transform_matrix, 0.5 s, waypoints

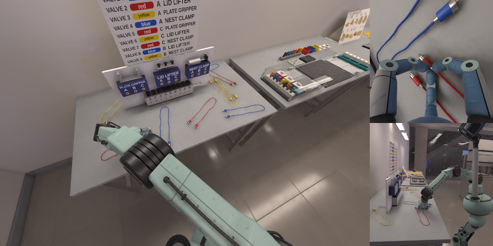R 290 549 7, 49 -38 -78, -62 47 -62, 8, tips 0 -14 131, 10 5 132, -9 4 132. Base. Head 19 57. Camera 38 232 673, 52 18 -84, 33 -94 0
matrix: -0.607 -0.623 0.494 0.290 -0.795 0.473 -0.380 0.549 0.003 -0.623 -0.782 0.007; gripper: 0.008; thumb: 0.000 -0.014 0.131; index: 0.010 0.005 0.132; middle: -0.009 0.004 0.132
base: 0.000 0.000 0.000
head: 0.335 0.991

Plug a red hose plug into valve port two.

matrix: -0.578 -0.631 0.517 0.296 -0.816 0.442 -0.373 0.548 0.007 -0.638 -0.770 0.033; gripper: 0.000; thumb: 0.000 -0.010 0.130; index: 0.002 0.001 0.128; middle: -0.003 0.001 0.128
